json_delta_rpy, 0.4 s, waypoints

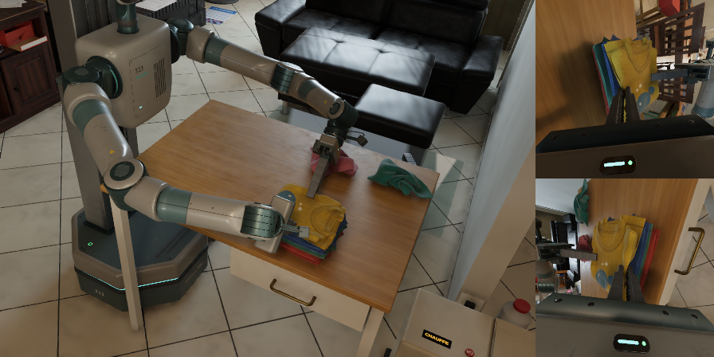R 773 -268 844, 2 74 -67, -1 -67 -75, 7. L 770 -115 844, 2 -77 -64, 1 -64 77, 5. Base. Camera 1074 -1150 1728, -31 72 -62, 89 45 7

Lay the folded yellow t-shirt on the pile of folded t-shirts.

{"right": {"position": {"x": -0.5, "y": -1.0, "z": 3.2}, "rotation": {"roll": 0.1, "pitch": 0.1, "yaw": -0.5}, "grip": 0.18}, "left": {"position": {"x": 0.4, "y": 1.1, "z": 3.2}, "rotation": {"roll": 0.1, "pitch": 0.1, "yaw": 0.0}, "grip": 0.18}, "base": {"forward": 0.1, "left": 0.0, "turn_left": 0.0}}
